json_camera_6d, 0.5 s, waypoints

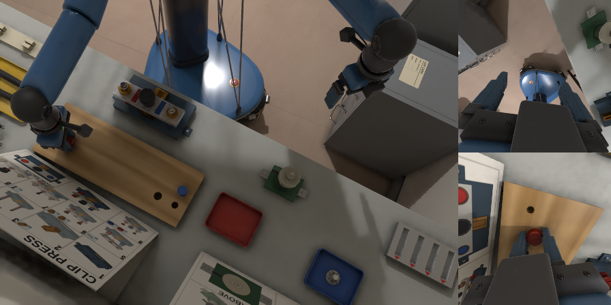R -421 -30 1011, -6 30 95, 4 -95 30, 29. L 283 -136 914, -7 30 95, -93 33 -17, 94. Base. Camera 1011, 7 -31 -95
{"right": {"position": [-0.421, -0.030, 1.011], "rotation": [-0.997, -0.060, -0.048, 0.042, -0.952, 0.304], "gripper": 0.029}, "left": {"position": [0.283, -0.136, 0.914], "rotation": [0.362, 0.895, -0.261, -0.930, 0.327, -0.170], "gripper": 0.094}, "base": [0.000, 0.000, 0.000]}

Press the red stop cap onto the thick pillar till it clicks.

{"right": {"position": [-0.387, -0.071, 0.973], "rotation": [-0.997, -0.060, -0.048, 0.042, -0.951, 0.306], "gripper": 0.020}, "left": {"position": [0.283, -0.136, 0.914], "rotation": [0.362, 0.895, -0.262, -0.930, 0.327, -0.170], "gripper": 0.094}, "base": [0.000, 0.000, 0.000]}
